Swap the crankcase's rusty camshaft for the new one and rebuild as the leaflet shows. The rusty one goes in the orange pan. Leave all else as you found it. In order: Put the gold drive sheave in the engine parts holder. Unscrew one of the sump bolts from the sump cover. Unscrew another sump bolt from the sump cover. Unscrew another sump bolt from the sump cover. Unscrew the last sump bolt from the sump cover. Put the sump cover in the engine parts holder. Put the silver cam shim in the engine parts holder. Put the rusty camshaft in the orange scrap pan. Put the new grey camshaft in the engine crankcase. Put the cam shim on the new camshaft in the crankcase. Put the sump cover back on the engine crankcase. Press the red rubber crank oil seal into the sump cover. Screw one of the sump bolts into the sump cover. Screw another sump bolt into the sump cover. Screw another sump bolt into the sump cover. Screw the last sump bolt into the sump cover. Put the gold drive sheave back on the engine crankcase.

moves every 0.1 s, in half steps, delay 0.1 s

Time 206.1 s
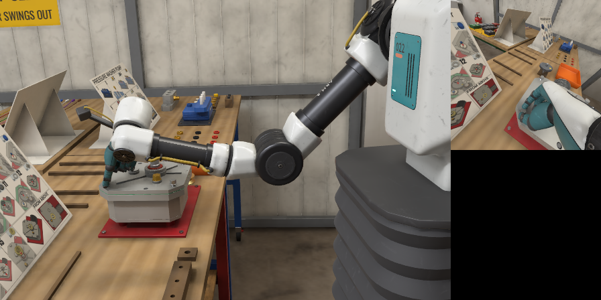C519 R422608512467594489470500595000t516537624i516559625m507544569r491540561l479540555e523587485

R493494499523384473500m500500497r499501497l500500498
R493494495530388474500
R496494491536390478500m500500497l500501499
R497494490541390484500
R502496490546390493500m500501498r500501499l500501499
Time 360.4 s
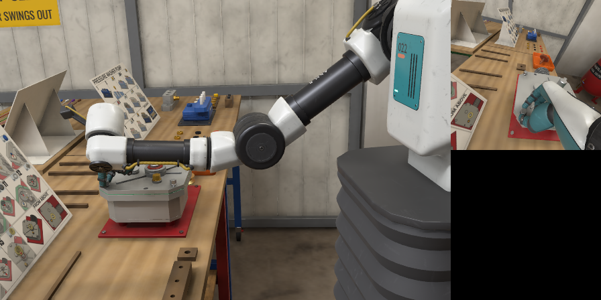C519 R422607511462591513531500595006t514533624i515562626m507545563r490543556l478541551e511574473

R505496506499408494500t501497500i500503500m500499504r500499505l500499504
R501494506501396488500i500501500m500498505r500499503l500499503
R497494504508388480500m500498504r500501504l500500502
R494494501515388475500
R495494498523386474500m499500502r500501503l501500502
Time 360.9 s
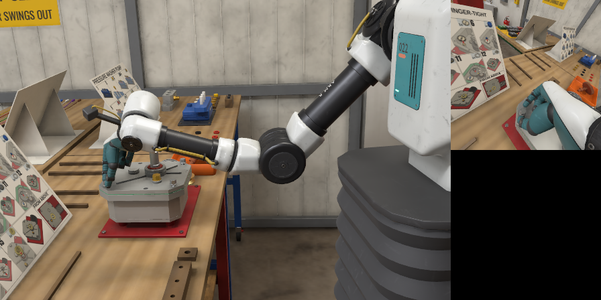C519 R422608512473595486453499588010t515528624i515566625m507542571r490541562l478539556e523587484

R496494495529386473500m499501502r500500502
R497494493536386478500l500500502
R498494492543386484500m500501502r500499501l500500502
R502496490546388494500r500499501
R505496491545388501500
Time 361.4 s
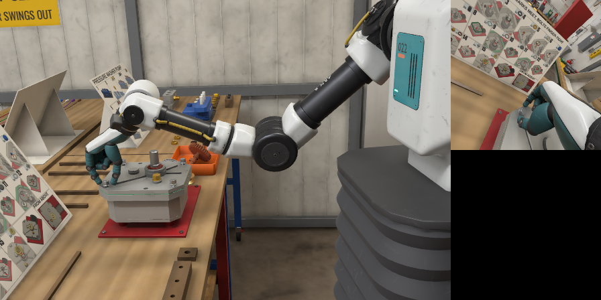C519 R422607511499600508400499503011t515528624i515566625m506543573r490541565l478539559e521583495

R508496494542386509500r500499501
R509498496536386516500
R511500499527388518500
R510500502518390518500
R509498505511402513500
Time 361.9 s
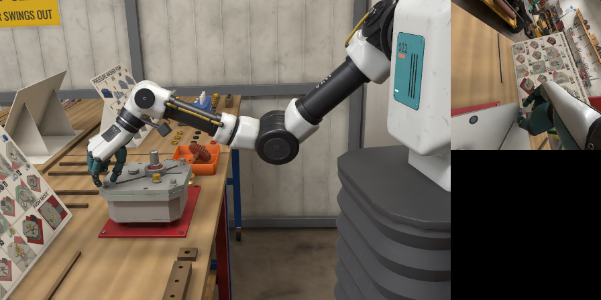C519 R422607511474594524433500426011t515528624i515566625m506543574r490540566l478539559e524582503

R504496505504420509500
R503496501500450504500
hold
hold
hold
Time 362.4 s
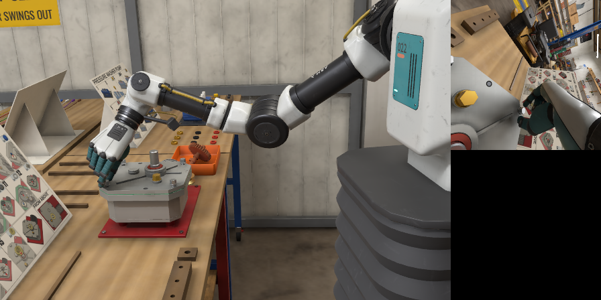C519 R422607512460591511474500404011t515528624i515566625m506543574r490540566l478539559e520575510

hold
R504496498t500504500i500495500
R504496498501502497500
R504496498501504497500t500504500i500495500
R503496496500504500500t500503500i500495500
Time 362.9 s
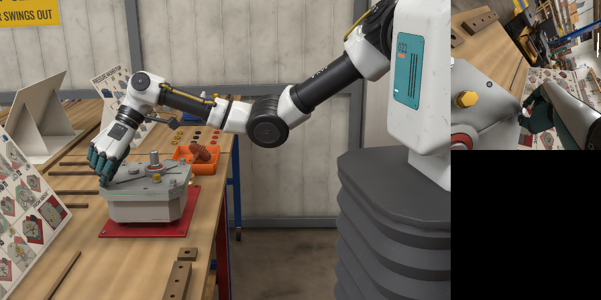C519 R422607512461591511473500404006t515532624i515562625m506543574r490540566l478539559e520575510

R504496498500504500500t500503500i500495500
R504496498500504500500t500503501i500500499
R504498498500508500500t500504500i500501499
R504498498500514500500t501502499i501494499
R500496496499536498500t501507497i502487497m500500498r500501498l501500499
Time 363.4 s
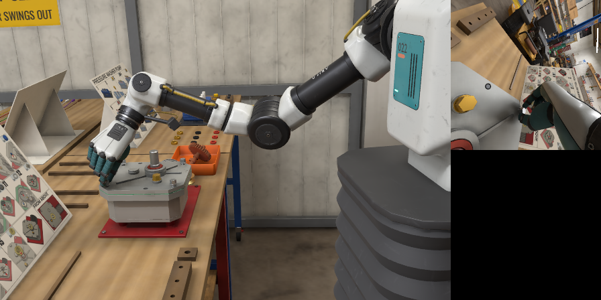C519 R422607512462592513468500405002t515535625i515561625m506543574r490540566l478539559e521576510

R499496494497562493500t502513495i503480494m500500497r500500497l501500497
R497496495492590488500t502515494i504480492m500500497r500500497
R496494497485606483500t502516494i503482493m500500497r500500497l501500497
R496494500476614483500m500500497r500500497
R496494502468616484500m500500497r500500497l500500498
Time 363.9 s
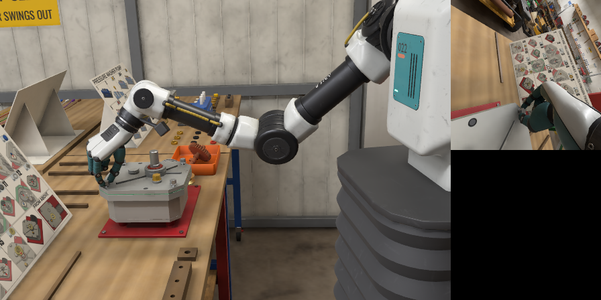C519 R422607511483596523418500443000t514535624i516558626m506543570r490540562l479539556e523582503

R500494504460616490500m500500497r500500497l500500498
R503496505456614497500
R505496506454614506500m500500497r500501497l500501498
R507496505458612514500
R511496504463612520500
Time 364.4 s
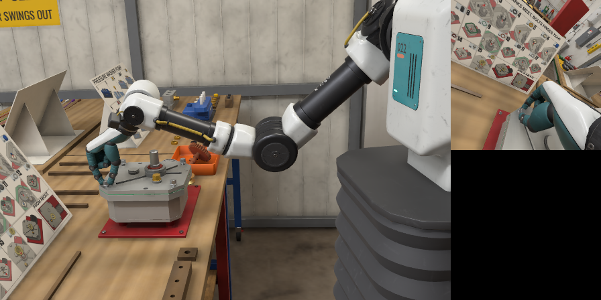C519 R422607512495599491410499544000t515536624i516558626m506544565r491541558l479540552e522584493

R512498501470614525500m500501498r499501499l500501499
R512498497478614528500
R510498493486616527500
R507498492492614521500r500502499l500501499
R504498489498610514500
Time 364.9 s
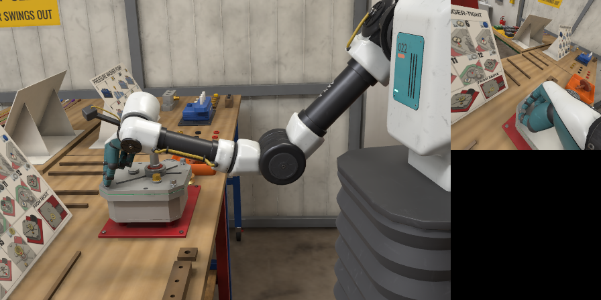C519 R422608512463593494485500599001t515535624i516558626m506545563r490542556l478542551e521585480

R502496490502596508500
R501496493501574502500
R502496495500550500500
hold
R503496496500508500500
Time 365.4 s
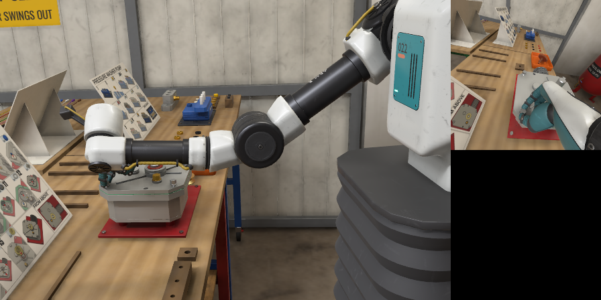C519 R422608511463592516539499592001t514535624i516558626m506545563r490543556l478542551e510572473

R504496498
hold
Rt503514496i502485495
Rt501506498i501494498
Rt500499500i500501500
R502496499500494500500t500497500i500503500
R502496499501484502500t500496500i500504500
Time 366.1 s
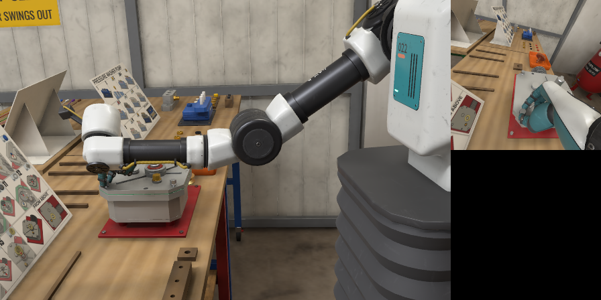C519 R422608511463592516539500592004t514533624i516560626m506545563r490543556l478542551e510572473

R503496501501460502500t500494500i499506499m500500502r500498503l500498503
R504496505500434500500t500496500m500499507r500497504l500499503
R505496506499412494500m500500505r500498506l501498506
R503494505501398488500t501500500i500501500m500500503l501499504
R497494504505388482500m500500502l500500503
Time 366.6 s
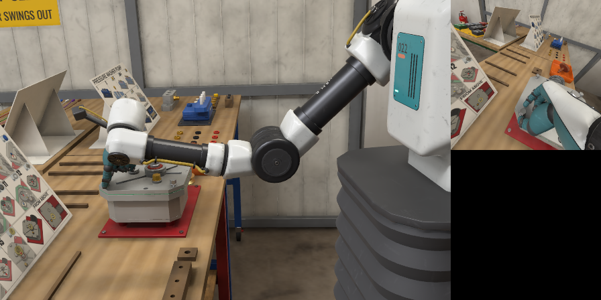C519 R422608512462593497492500600011t514529624i515566625m507544569r490540561l478540556e519583478

R495494503511386477500i500499500r500500502l500500502
R493494499520386473500m500500502r500500502
R494494496527388474500m500500502r500500502
R497492493536386478500m500500502r500500502l500500501
R498494492542386482500m500500502
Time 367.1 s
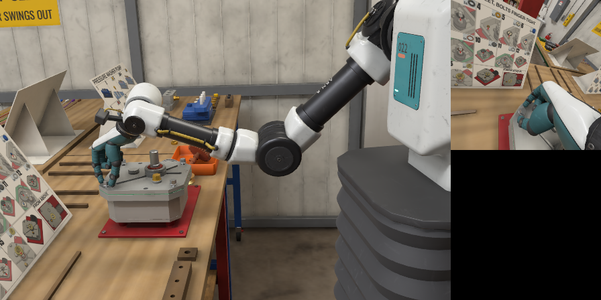C519 R422608512493599489415500552011t515529624i515566625m507544571r490540565l478540558e522585491

R502496490547386491500m500500502
R505496491547388500500l501499501
R508498494542388509500m499500502
R509498496536386514500
R511498499528388517500m500500501
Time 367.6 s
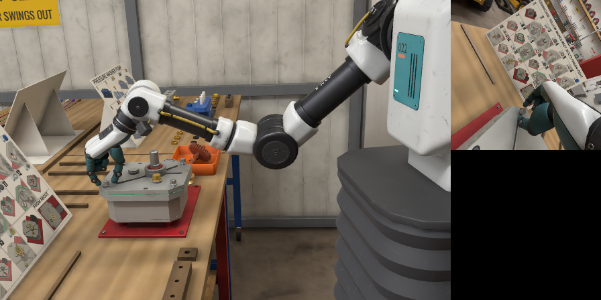C519 R422607511486596523413500451011t515529624i515566625m506543574r490540566l479539560e523583500

R510498502519388517500
R508498503511398515500
R506496504505414511500
R504496500500444504500
hold
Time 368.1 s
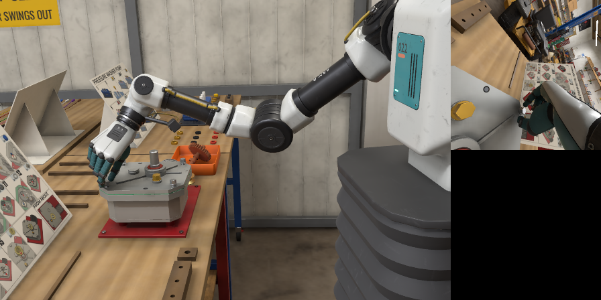C519 R422607512461591512471500404011t515529624i515566625m507543574r490540566l479539560e520576510

R503496496500494500500
hold
hold
Rt500504500i500496500
R503498501500502500500
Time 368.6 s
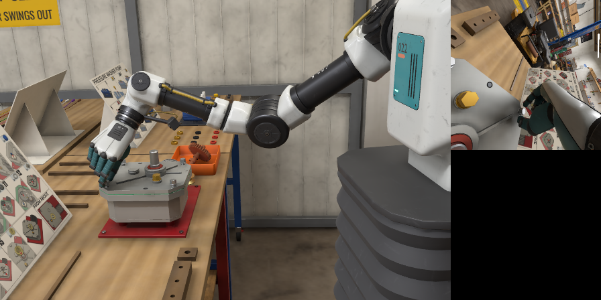C519 R422607512461591511474500404010t515529624i515565625m507543574r490540566l479539560e520575510

R502496499500504500500i500496500
R502496499500504500500t500503500i500496500
R503496496500504500500i501496500
R504496498500504500500t500503500i500501500
R504496498500508500500t500503501i500501500
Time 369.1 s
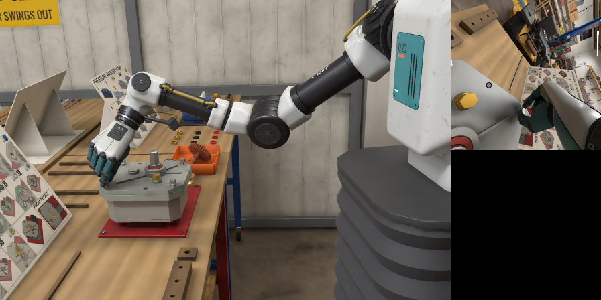C519 R422607512461591512471500404003t515534624i516561626m507543574r490540566l479539560e520575510

R502496499499516498500t500501501
R500496496498538496500t501504498i501492498m500500499l500500499
R499496494497562493500t501510496i502486496m500500497r500500497l500500497
R497496495492588488500t502515494i503481494l501500497
R496494495486604485500i503483494m500500497r500500497
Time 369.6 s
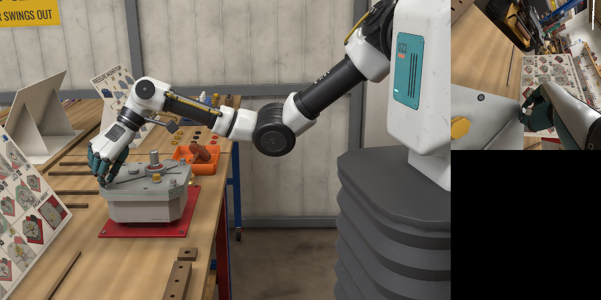C519 R422608512470593521443500418000t515536624i516560625m507544573r490540564l479539558e523579508

R496494497476614483500m500500497r500500497l501501497
R496494502468614484500m500500497
R498494505460616490500m500500497r500500497l500500498
R501494506456614497500m500500497r500500497l500500498
R504496505454614506500
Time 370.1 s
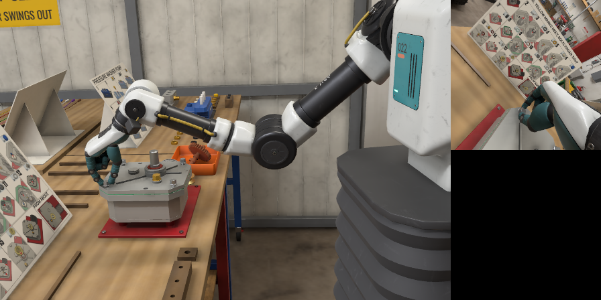C519 R422608512500600505400500508000t515536624i517559625m507544568r490540559l479539554e521583495

R506496504459612515500m500500497r500501498l500501498
R510496502462614523500
R511498499468614526500t502515494m500500497r500501498
R510498497477614526500
R508498494486614527500m500501498r499501499l500501499
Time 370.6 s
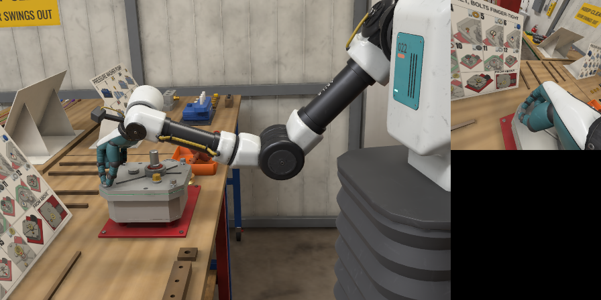C519 R422608512478596484441500581000t515536624i517559625m507544564r490541557l479540552e524587490

R507496492492612521500
R505496491498606514500
R501496493502596508500r500502499
R501494493502574504500t503515495i502485494
R502494495500550500500t503511497i501489496
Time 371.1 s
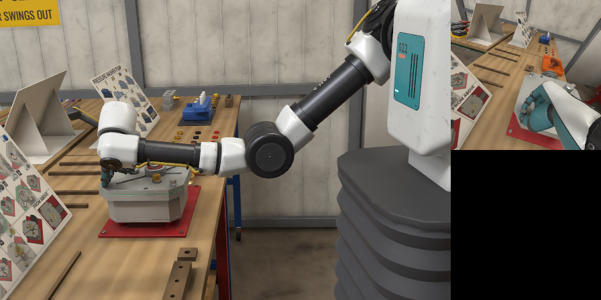C519 R422608511461592510524500597001t514536623i517559625m507545562r490543556l478541551e515580475

R501494497500526500500
Rt503506498i500494498
Rt503507498
Rm500500501r500500501
hold
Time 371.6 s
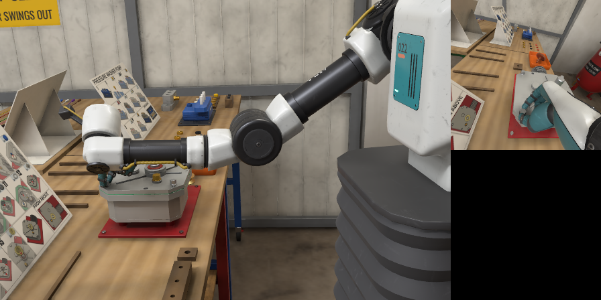C519 R422608511463592516540500592002t515535624i516559625m507545562r490543556l478541551e509572473

hold
Rt502505499i500496499
Rt500501500i500499500
R504496500500492500500t500498500i500501500
R504496500500480500500t500496500i500503500
R505498502500454500500t501496500i500504500
R504498503500430500500t500497500
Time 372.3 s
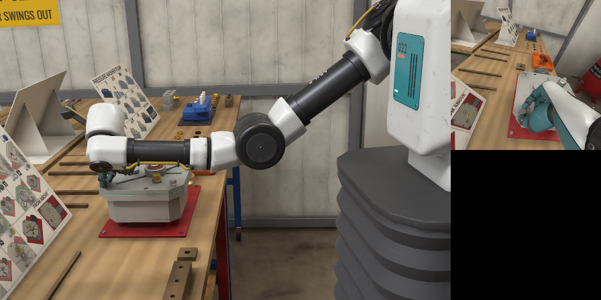C519 R422607511462592513531500595006t514532624i516561625m507545563r490543557l478541551e511574473

R503498505499408494500t500498500i499503500m500500503r500499502l500500503
R501494506501396488500t500498500m500499507r500497504l500499503
R498494505507388481500m500499504r500499503l501498506
R496494502513386476500m500498505r500497504l500499503
R493494499523386474500m499499504r500498504l500500503
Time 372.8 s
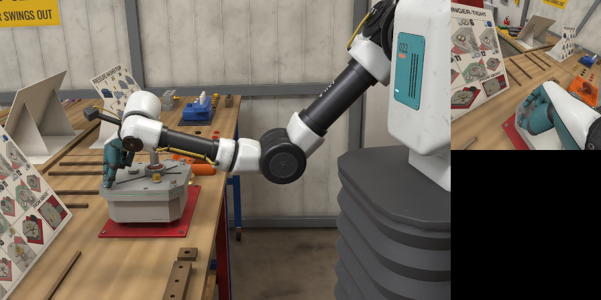C519 R422608512473595486453500588011t515529624i515565626m507544569r490541560l479540556e523587485

R493494495529388473500l500500502
R496494491538386477500m500500502r500500502
R500494491543386484500m500501502
R503496492546386494500r500501501l501500501
R505496493545388501500r500501501
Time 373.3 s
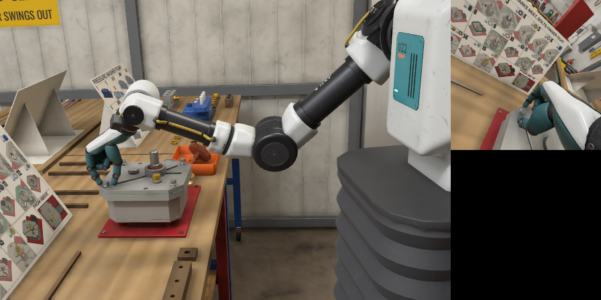C519 R422608512500600508400500502011t515528624i515566626m506543573r490539565l478540558e521583495

R507496492540388510500r500501501
R509498496536386516500l500499501
R511498499527386518500r500500501
R510500502518388518500
R508498503509402514500
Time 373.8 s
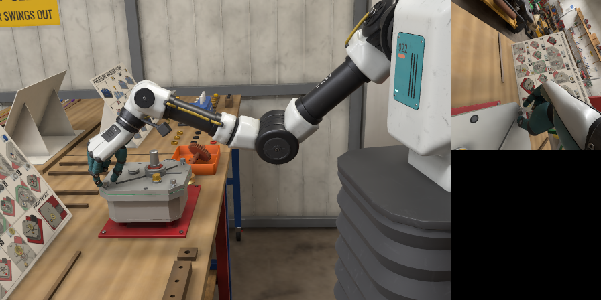C519 R422608512475594524433500426011t515529624i515566626m506543574r490540566l479539560e523582503

R504496505504420509500
R503496501500452504500
R504496498499478503500
hold
hold
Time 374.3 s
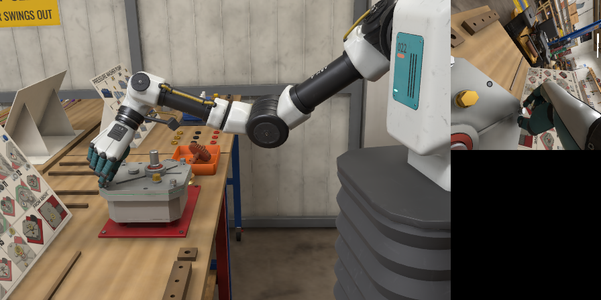C519 R422608512460591510474500404011t515529624i515566626m506543574r490540566l479539560e520575510

hold
R503496501501502497500t501504500i501494500
hold
R501496497500504500500t500504500i501494500
R503496496500504500500t500503500i500499499
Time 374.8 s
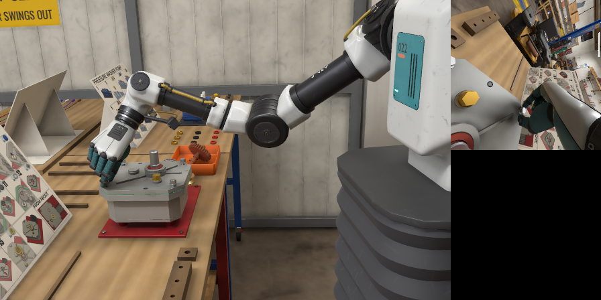C519 R422608512461592511473500404005t515532624i516562626m506543574r490540566l479539560e520575510

R504496498500504500500t500503500
R504496498500504500500t500503500
R502496499500508500500t500504500
R501496497500516500500t500504500i500501500
R500496496499538498500t500501500i500498500
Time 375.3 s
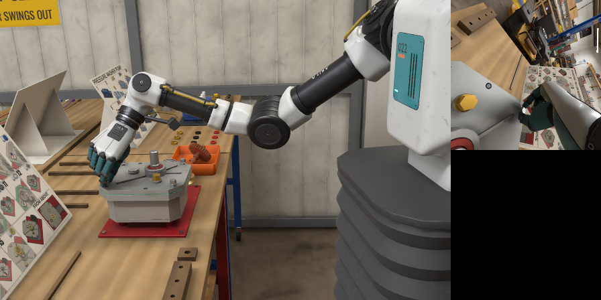C519 R422608512462592513468500405002t515536624i516562625m506543574r490540566l479539560e520576510

R499496494497562493500t500507497i501491497m500500498r500501498l500501498
R497496493492588488500t501513495i502485495m500500497r500500497l501500497
R496494495486604485500t502515494i503484494m500500497r500500497l501500497
R495494498476614483500m500500497r500500497l501500497
R496494502468614484500m500500497r500500497
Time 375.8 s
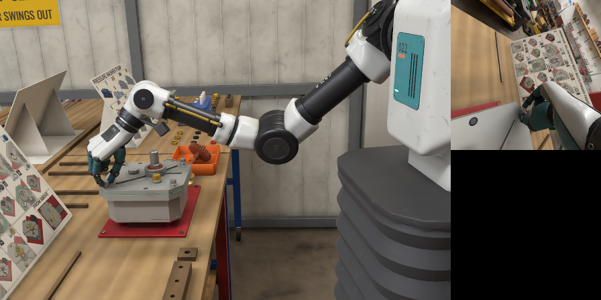C519 R422608512487597523412500452000t515537624i517560625m506544571r490540563l479539556e522583500

R497494504460616490500t502515495m500500497r500500497l500500498
R500494504457614498500m500500497r500500497l500500498
R503494505455614508500
R507496505459612515500i501486495m500500497r500501497l500501498
R508496503461612521500
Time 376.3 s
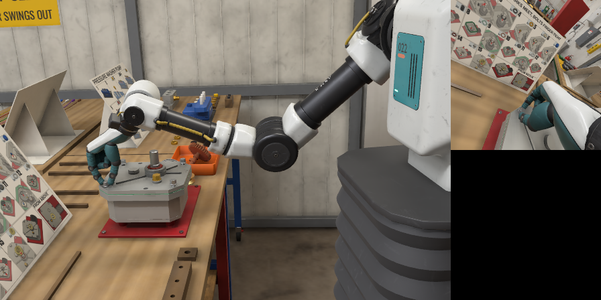C519 R422608512497600494407499535000t515537624i517559625m506544567r491540559l479539553e521583494

R509498500470612525500t503516494m500500497l500501498
R510498497478616528500m500501498r499501499l500501499
R509498496486616527500
R505498493492614521500
R503496492498608514500r500502499l500501499
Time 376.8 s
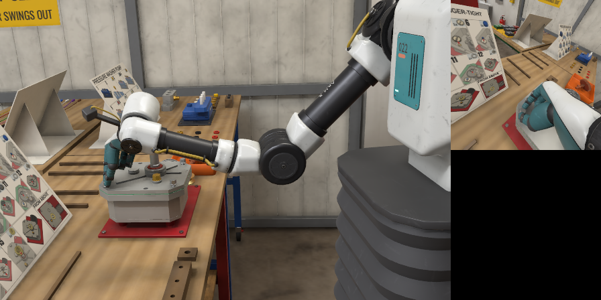C519 R422608512466594491475500597001t515536624i516559624m506545563r490541557l478541551e523587484

R501496493502596508500
R502496495502574504500
R501494497502550499500
R502494499500526500500
hold
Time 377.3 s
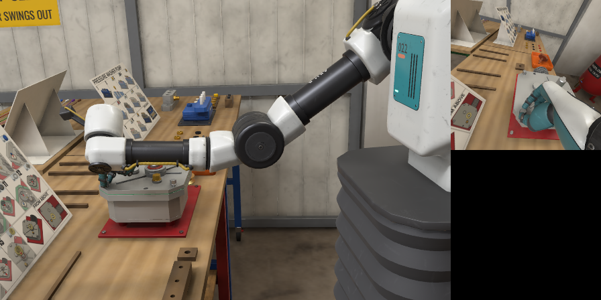C519 R422608511464592516538499592001t515536624i516559624m506545563r490543556l478542551e510574473

hold
R503494501500500500500t503515495i502488496
Rt502507498i501495498
R503496501500492500500t500499500i500501500
R504496503500478500500t500498500i500503500
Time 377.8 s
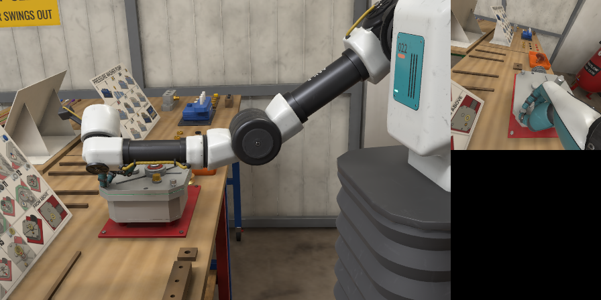C519 R422608511463592516539500592002t514535624i516560625m506545563r490543556l478542551e510572473

R504496505500452500500t500496500i500504500
R504498505500428500500
R504498505499408494500i499500500
R501494506501396488500t500498500m500500501
R497492504507390481500t500498500i500499500m500500502r500499501l500499501
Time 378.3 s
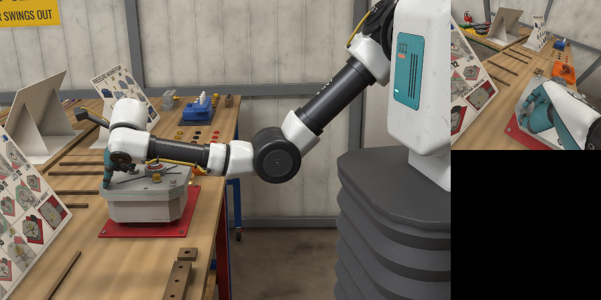C519 R422608512463593496488500599008t514531624i515563625m506545563r490543556l478542551e519584478

R495494503513386476500
R494494496522386472500t501498500i500501500m500498504r500499502l500499501
R494494496529386473500m500498504r500499506l501498505
R496494491538386477500i500502501m500500503r500499505l501499504
R498494492543386484500m500500502
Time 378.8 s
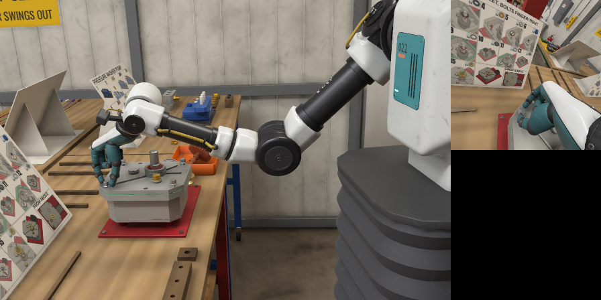C519 R422608512496600493408499540010t515529624i515565625m507543568r490541561l478540555e521584493

R502496490545386492500m500500502r500500502l500500502
R505496493545386501500m500500502r500500502
R508498494540386510500m500500502r500500502l500500502
R511498495534386515500m500500502r500500502l500500502
R511498499527386518500m500500502
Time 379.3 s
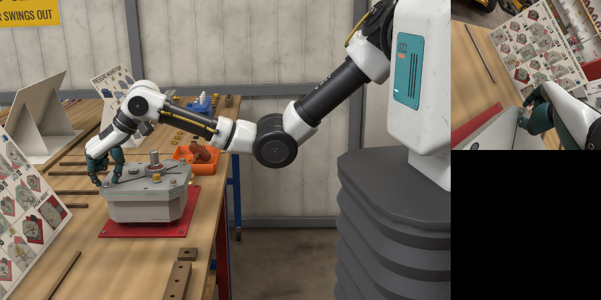C519 R422608512489597522410500457010t515529624i516566626m507543571r490541564l478540558e522583498

R510500502518388518500m500500502r500500502
R508498503509402514500m500500502r500499501l501500501
R506496504504422509500
R504496500500452504500m499501501
hold
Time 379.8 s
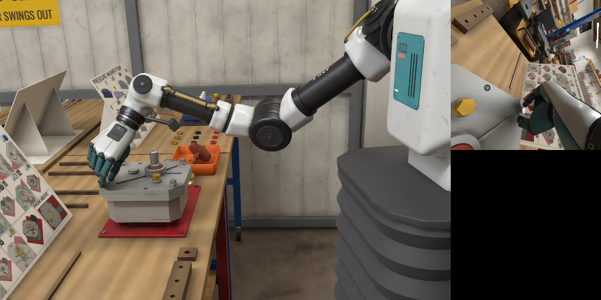C519 R422608512462591513469501405010t515529624i516566626m507543573r490540566l479539559e521577510

Rm500501501
R504494498500500500500
hold
R502496499t500504500i500494500
hold
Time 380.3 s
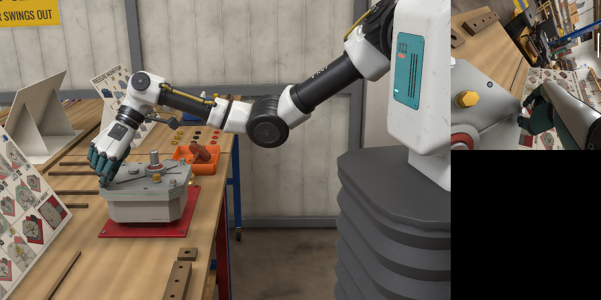C519 R422607512461591511473500404011t515529624i516565626m506544574r490540566l479539559e520575510

R501498497500502500500t500504500i500494499
R501496497500504500500t500504500i500498499
R504496498502504499500
R504496500502504499500t500504500
R504496498500506500500t500504500i500500501
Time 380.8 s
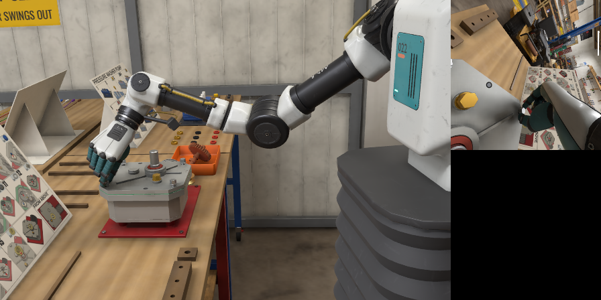C519 R422608512462592512471500404003t515535624i515561625m506544574r490540566l479539559e520575510

R504496498500510500500t500502500i500499500
R501496497500522500500t500504498i501493498m500500499
R499496494498546496500t501510496i502486495m500500497r500500497l500500498
R499496494494574492500t502515494i503482493
R497494495489596485500m500500497r500500497l501500497
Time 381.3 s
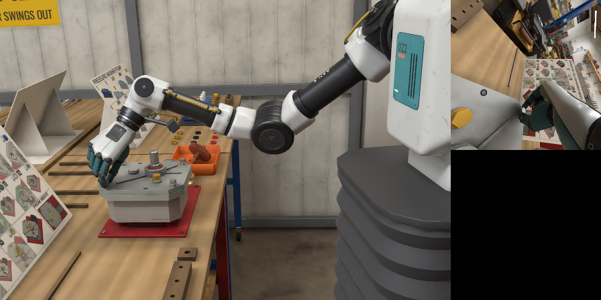C519 R422608512469593520445500417000t515537624i516560625m507544572r490540564l479540558e523580507

R496494497481610483500t502515495m500500497r500500497
R496494500473614484500m500500497r500500497l501500498
R496494502465616488500m500500497r500500497l500500498
R498494505459616493500
R501494506455614499500m500500497r500501497l500500498
